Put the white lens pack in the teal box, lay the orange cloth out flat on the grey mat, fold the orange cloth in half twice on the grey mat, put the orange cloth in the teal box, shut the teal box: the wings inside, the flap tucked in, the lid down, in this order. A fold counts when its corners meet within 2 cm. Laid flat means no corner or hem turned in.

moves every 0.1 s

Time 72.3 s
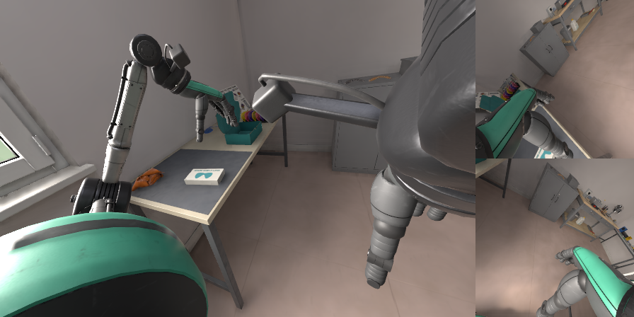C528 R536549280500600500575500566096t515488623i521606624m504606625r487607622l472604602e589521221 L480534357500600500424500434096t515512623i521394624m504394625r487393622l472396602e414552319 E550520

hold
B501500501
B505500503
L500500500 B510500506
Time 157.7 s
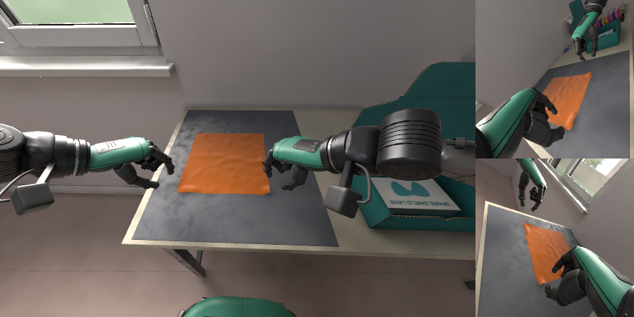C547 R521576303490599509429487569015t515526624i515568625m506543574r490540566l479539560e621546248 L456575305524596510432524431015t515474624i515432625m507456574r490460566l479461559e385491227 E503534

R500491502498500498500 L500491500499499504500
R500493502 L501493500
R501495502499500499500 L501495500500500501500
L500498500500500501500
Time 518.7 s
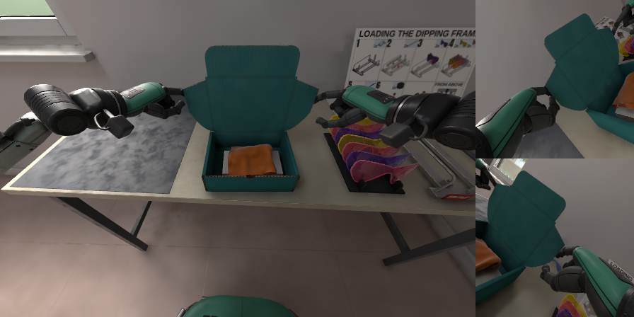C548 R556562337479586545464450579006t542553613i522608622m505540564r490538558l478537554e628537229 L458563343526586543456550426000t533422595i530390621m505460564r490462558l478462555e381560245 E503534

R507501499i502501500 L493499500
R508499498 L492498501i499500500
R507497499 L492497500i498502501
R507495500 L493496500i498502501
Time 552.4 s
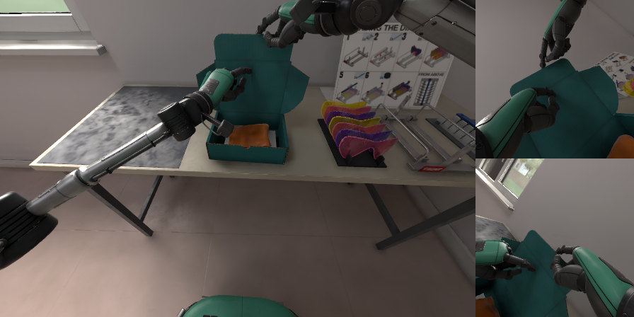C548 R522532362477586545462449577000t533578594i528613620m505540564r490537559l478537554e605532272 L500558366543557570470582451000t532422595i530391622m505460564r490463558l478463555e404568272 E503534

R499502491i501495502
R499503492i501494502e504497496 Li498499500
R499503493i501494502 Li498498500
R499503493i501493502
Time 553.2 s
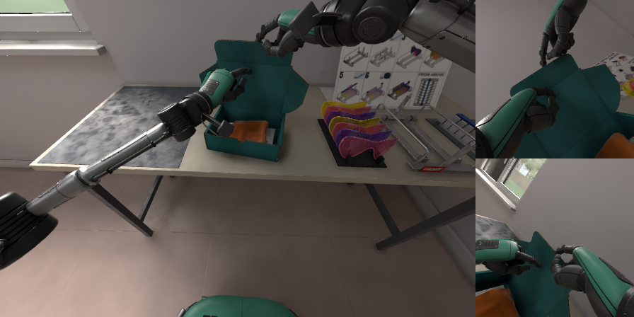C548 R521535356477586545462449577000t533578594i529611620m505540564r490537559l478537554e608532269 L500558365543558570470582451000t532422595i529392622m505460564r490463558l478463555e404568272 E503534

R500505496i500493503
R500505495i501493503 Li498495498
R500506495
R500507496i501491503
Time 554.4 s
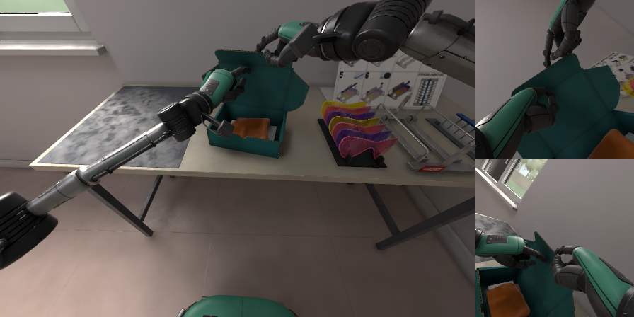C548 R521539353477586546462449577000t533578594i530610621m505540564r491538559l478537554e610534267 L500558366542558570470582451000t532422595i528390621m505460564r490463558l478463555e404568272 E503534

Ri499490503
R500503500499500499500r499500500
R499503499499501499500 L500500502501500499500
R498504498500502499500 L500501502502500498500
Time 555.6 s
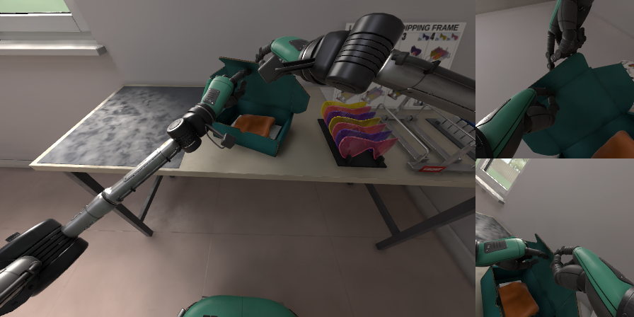C548 R518543349484583553476445580000t533578594i528608622m505540564r490538559l478537554e608537269 L501559368547543577477591464000t532422595i529391622m505460564r490463558l478463555e412582266 E503534

R495509496502505500500 L501500502504500497500
R495509497502504500500i501496501r500499499 L501500501503500498500
R496508498501503500500 L499501499i500494498
R497507498501502500500i502495501 L497502494
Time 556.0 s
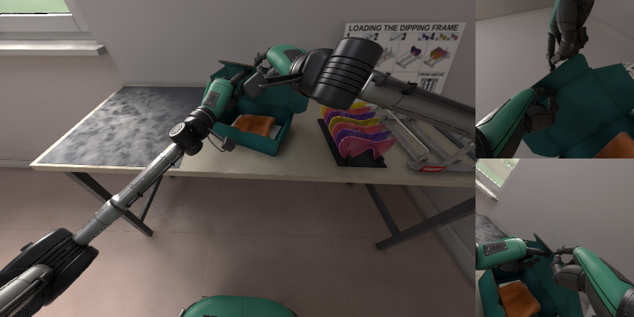C548 R517546348487581557482442579000t533578594i528609621m505540564r490537558l478537554e606540270 L500560367548539579479592467000t532422595i528390622m505460564r490463558l478463555e416586263 E503534

R498507499501502500500 L493504489499500500500i500495498
R499506500i502495502 L489504485497500501500
R500506501i501494502 L486504482496500502500i501501500
R500507502500500500500i500495502r500501500 L484503481495500503500i501504501
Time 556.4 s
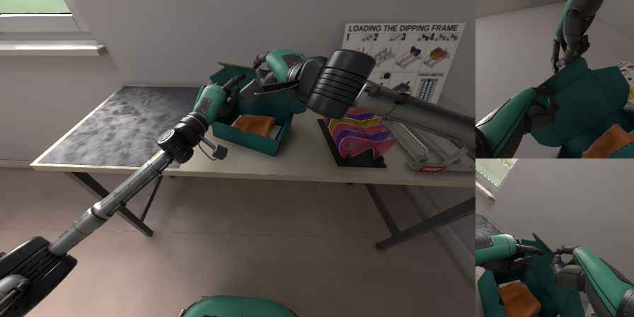C548 R517547348488580559483440578000t533578594i529609621m505540564r490537558l478537554e606541271 L495562360547543577478590463000t532422595i529386620m505460564r490463558l478463555e409585259 E503534

R499507503 L483502480494500504500e464476493
R499508502500500500500i500496502r500501501 L480500480493500505500i500503501
R499508502501500500500e501500499 L477499481492500505500
R500508501 L476498483492500504500
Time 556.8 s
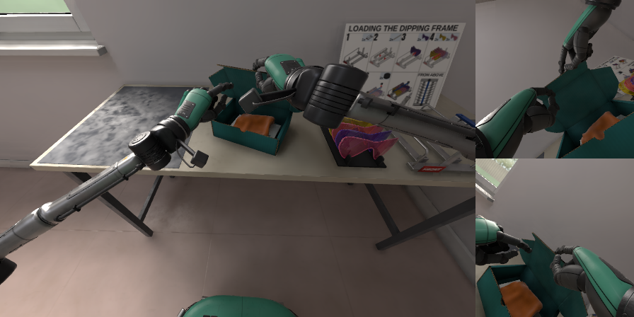C548 R516549348487578561484438577000t533578594i529612621m505540564r490538558l478537554e606542270 L486562351544554572472584454000t532422595i529390621m505460564r490463558l478463555e394573256 E503534

R500506501501500500500 L477497485493500504500
R500507502 L480497489494500504500
R501506503 L484498493496500503500
R501505503499500499500 L490498496497500502500
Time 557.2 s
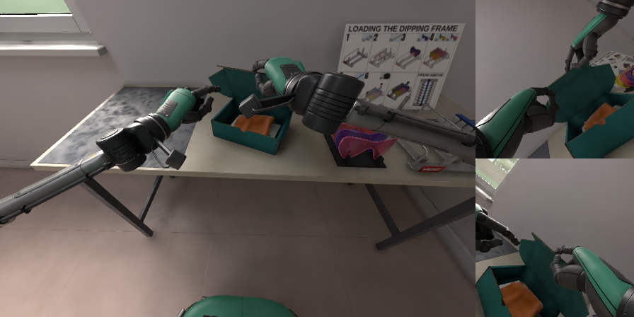C548 R516550349487577563485436575000t533578594i530612621m505540564r490538559l478537554e606543270 L478561347541561568468579448000t532422595i529390621m505460564r490463558l478463555e384562251 E503534

R501505503 L496499499
L499500501
Ri499492502
hold
Ri499491503
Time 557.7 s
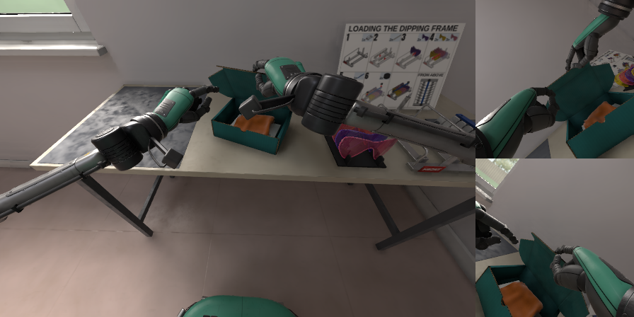C548 R516550349487577563484436575000t533578594i530612620m505540564r490538558l478537554e606543270 L477561346540562567468579447000t532422595i529390621m505460564r490463558l478463555e383560250 E503534

Ri499491503
Ri498490503 L500501502
hold
Ri498490504r500500501
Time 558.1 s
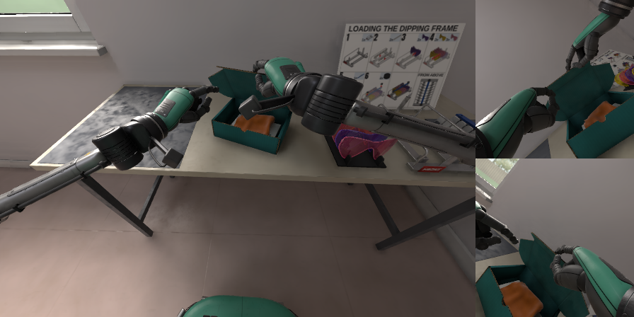C548 R516550349487577563484436575000t533578594i529610621m505540564r490538558l478537554e606543270 L477561347540562567468579447000t532422595i529390621m505460564r490463558l478463555e383560250 E503534

Ri499490504
hold
hold
L501503500499501500500
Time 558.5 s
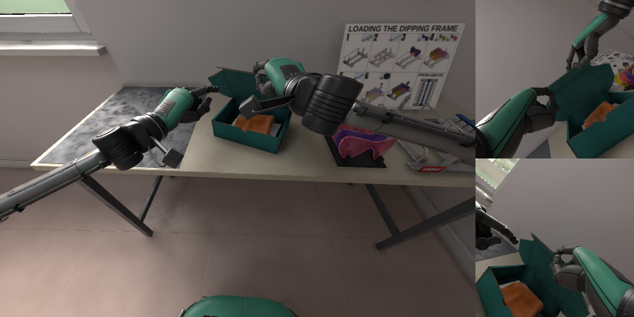C548 R516550349487577563484436575000t533578594i529609622m505540564r490538559l478537554e606543270 L477561347540562567468579447000t532422595i529390621m505460564r490463558l478463555e383560250 E503534

L501506500498501501500
L501508500497501502500
Ri500492502 L501509499496502503500
Ri500493502 L502511499495502504500
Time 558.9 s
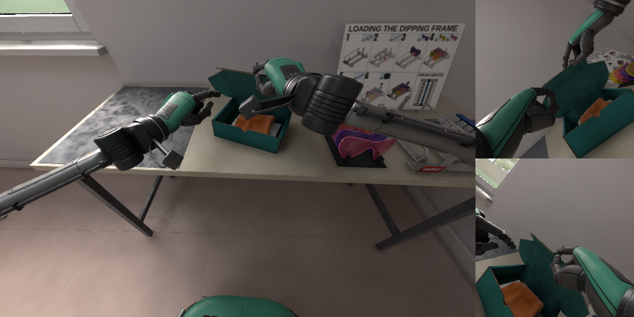C548 R516550349487577563484436575000t533578594i529608622m505540564r490538559l478537554e606543270 L478565346540566564465575445000t532422595i529390621m505460564r490463558l478463555e382558251 E503534

L502513499494502504500
L503513499493502504500
Ri499494501 L504512499493503504500
Ri499495501 L505510499494503504500
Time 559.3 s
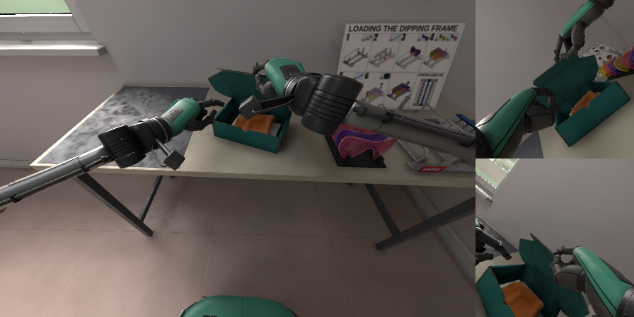C548 R516550349487577563484436575000t533578594i529608622m505540564r490538559l478537554e606543270 L479570345538574556458568439000t532422595i529390621m505460564r490463558l478463555e382555253 E503534

L506509500494502504500
L506509501494502504500
L506507502494502505500
L508505503494503505500
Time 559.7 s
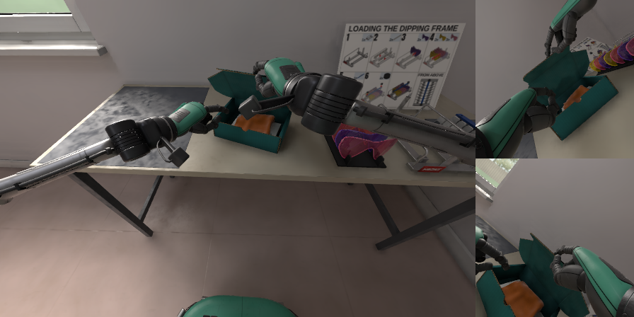C548 R516550349487577563484436575000t533578594i528608622m505540564r490538559l478537554e606543270 L481574345535581548452559435000t532422595i529390621m505460564r490463558l478463555e384553258 E503534

L510504503494503504500
L510504503494502504500
L511504503494502505500
L512505504494503505500e510494517
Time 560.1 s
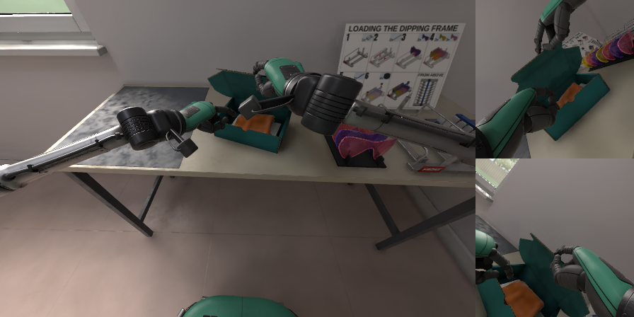C548 R516550349487577563484436575000t533578594i528608622m505540564r490538559l478537554e606543270 L486577346531587539446549432000t532422595i529390621m505460564r490463558l478463555e387552264 E503534

Ri500496502 L513506503494503505500
L513507503494502505500
Ri500496502 L512508504494502504500
Ri500497501 L512510506494502504500
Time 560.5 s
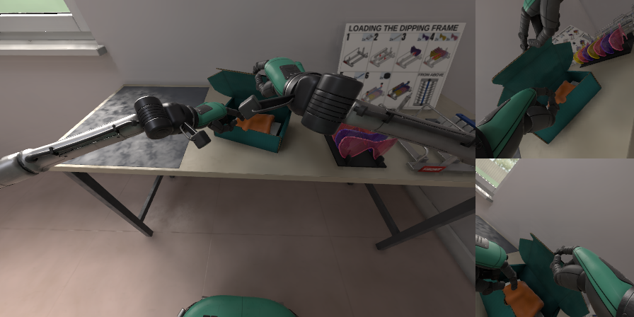C548 R516550349487577562484436575000t533578594i529609622m505540564r490538559l478537554e606543270 L491580347526592529440539430000t532422595i529390621m505460564r490463558l478463555e392550271 E503534

L512512508495502505500
L508515506496501504500
Ri500497501 L503517503498500502500
Ri500497501 L499514500499500501500
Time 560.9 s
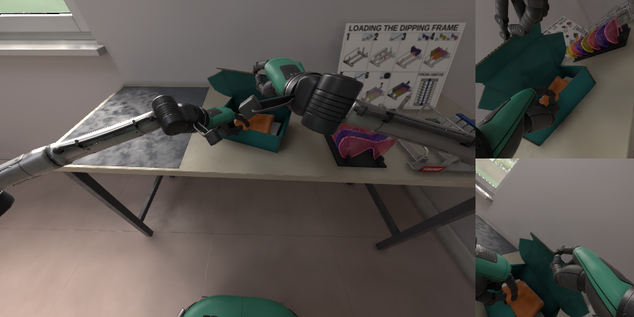C548 R516550349487577562484436575000t533578594i529609622m505540564r490538559l478537554e606543270 L494586349521595523437531429000t532422595i529390621m505460564r490463558l478463555e397552275 E503534

L498510498
Rr500500499 L497505495
L497502494
L498500496
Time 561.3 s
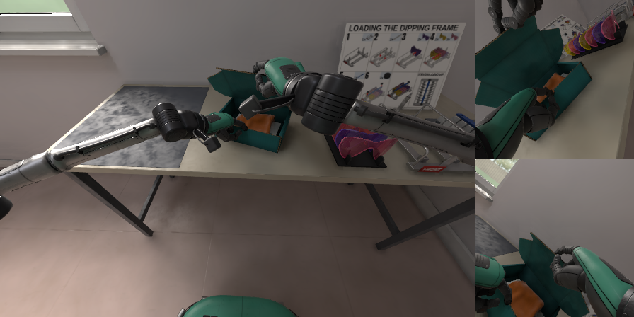C548 R516550349487577562484436575000t533578594i529610621m505540564r490538558l478537554e606543270 L493589347521595523437531429000t532422595i529390621m505460564r490463558l478463555e396553274 E503534

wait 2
Rr500500501
hold
L500500499
Li500502501
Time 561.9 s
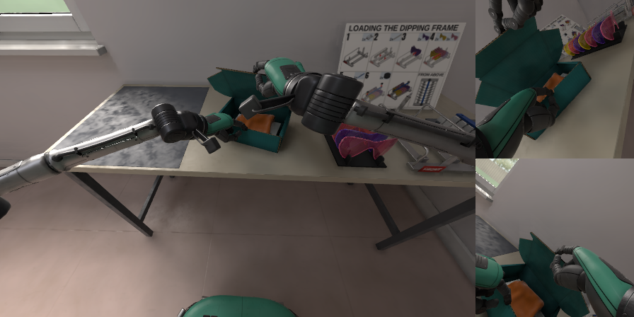C548 R516550349487577562484436575000t533578594i529610621m505540564r490537559l478537554e606543270 L493589347521595523437531429000t532422595i529389621m505460564r490463558l478463555e396553273 E503534

hold
hold
R500501501499499500500r500501500 L500500498
L499500497i501503501
R500501501500498500500 L499500496500499500500
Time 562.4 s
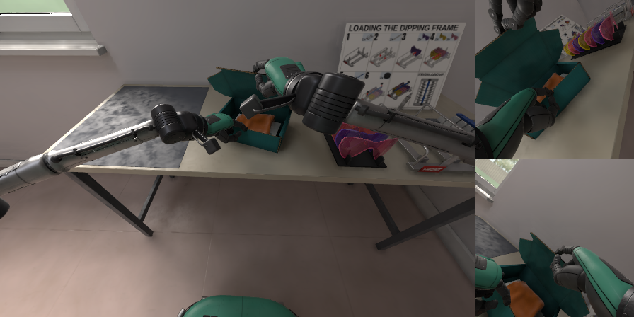C548 R516550349487577562484436575000t533578594i529610621m505540564r490538558l478537554e606543270 L493589346521595523437531429000t532422595i528389621m505460564r490463558l478463555e395553273 E503534

R500500501 L499500496i501503501
R501500501499498500500r500500501 L500500495500499500500
R502501502499497500500 L500500494500498500500i500503501
R503501502500496500500i501496501 L500500493
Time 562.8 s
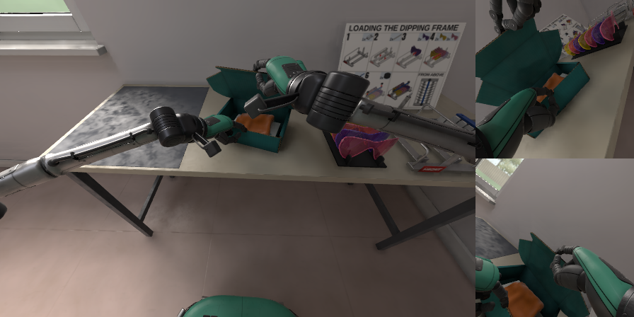C548 R517549349484577562482436575000t533578594i528610621m505540564r490538559l478537554e607543268 L493589344520595523439531427000t532422595i529389621m505460564r490463558l478463555e395553272 E503534

R503502502500496500500 L499500492500499501500
R503502503500496500500 L500501493500498501500
R503502504501497500500i500495502 L501501493500498500500i501505501
R503502504501497500500i500494502 L501501494
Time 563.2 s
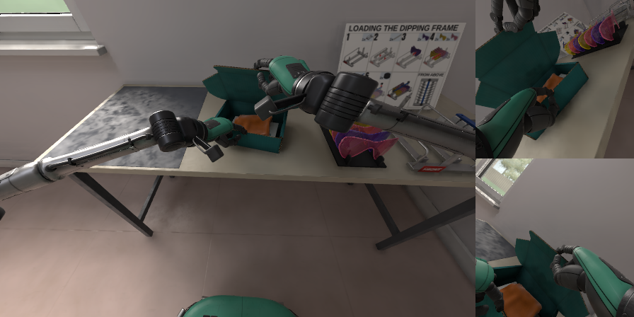C548 R518549350481575563478434572000t533578594i530611621m505540564r490538559l478537554e609543266 L493589341519595524441531425000t532422595i529390621m505460564r490463558l478463555e394554271 E503534

R503502503500497500500 L501501495500499500500
R503501502500498500500i499494502 L501501496i500504502
R503502502500498500500 L501500497i500505502
Ri499494503
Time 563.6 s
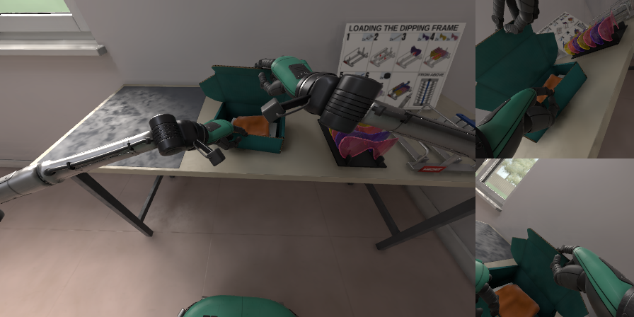C548 R518550350478574563476433570000t533578594i529611621m505540564r490538559l478537554e611543264 L493589340519595524442531425000t532422595i529391621m505460564r490463558l478463555e394554271 E503534

Li500503501
Ri499493503
Li499502501
Ri499493502
L500498501
Ri499493502 L500496502
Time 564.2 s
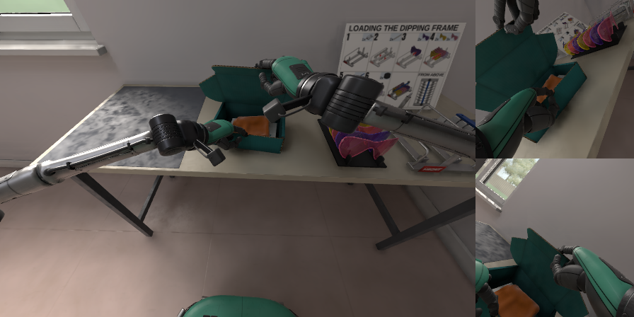C548 R519550350478574563476433570000t533578594i529610621m505540564r490538559l478537554e611543264 L493589340519595524442531425000t532422595i529391621m505460564r490463558l478463555e394554271 E503534

L500493502500499500500
L501490502
Rr499500501 L504488502500499501500i500499500e503493506
L507488502i500498499
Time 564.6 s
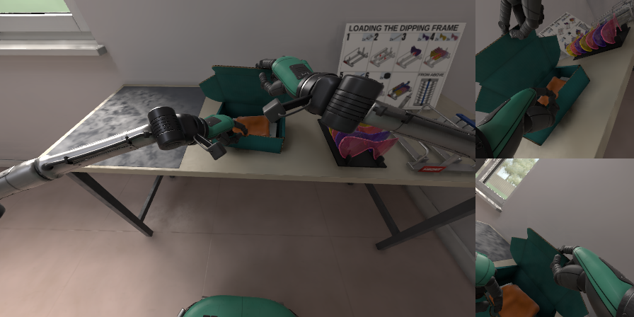C548 R519550350478574563476433570000t533578594i529610621m505540564r490538559l478537554e611543264 L494585340518595524443531424000t532422595i529393622m505460564r490463558l478463555e395553272 E503534

L510490501500499500500i500497499
L512493499500498500500
L514497499
L516500498500498500500
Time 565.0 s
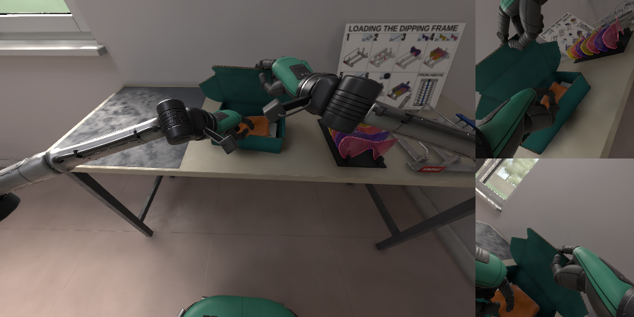C548 R519550350478574563476433570000t533578594i529610621m505540564r490537559l478537554e611543264 L499582340518595525444530423000t532422595i529390621m505460564r490463558l478463555e399553276 E503534

Ri499493503 L516501497
L515501496501498500500
Rr501500500 L512503497
L510506497500499500500
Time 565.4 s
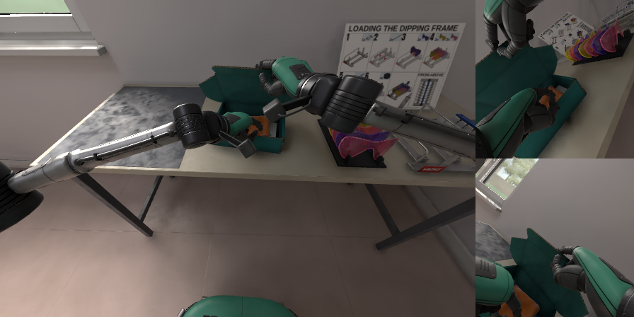C548 R519550350478574563476433570000t533578594i528610622m505540564r490537559l478537554e611543264 L505583339517595526446531422000t532422595i529390621m505460564r490463558l478463555e403555279 E503534

L508511497
Ri500494502 L505515497500499500500
L502512497
L500506496500499500500
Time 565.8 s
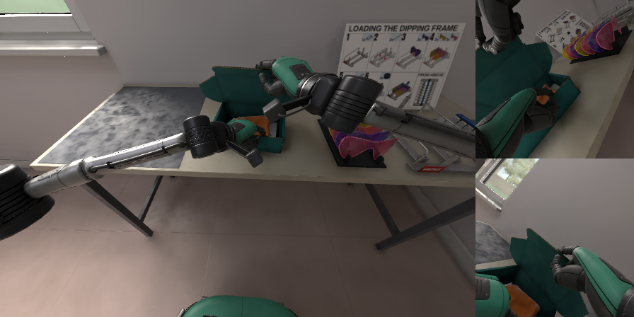C548 R519550350478574563476433570000t533578594i528609622m505540564r490537558l478537554e611543264 L508588338517595526447531421000t532422595i529390621m505460564r490463558l478463555e405558279 E503534

L498503495
Ri501495501r500501501 L498502495
L499501496i501503501
Rr499501501
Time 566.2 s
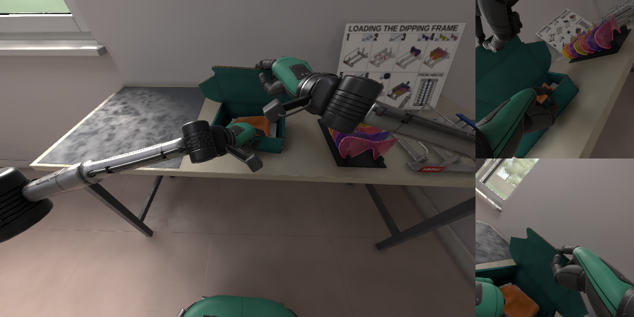C548 R519550350478574563476433570000t533578594i529610621m505540564r490538559l478537554e611543264 L507589336517595526448531420000t532422595i528386620m505460564r490463558l478463555e405559278 E503534

Li501506502
hold
Li500506502
R500502501500500500500 Li500506502
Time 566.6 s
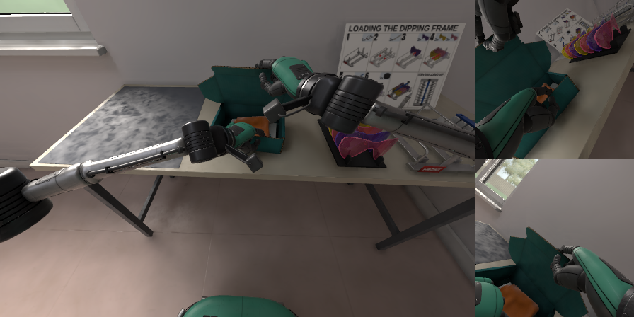C548 R519550350478574563476433570000t533578594i529610621m505540564r490538559l478537554e611543264 L507589336517595526448531420000t532422595i529388620m505460564r490463558l478463555e405559278 E503534

R500503501501499500500 L500501498
R500504501502499501500i499495502 L500501497i500506503
R500504501503499501500 L500502497
R501504502505498501500r501500500 L501501496500501500500
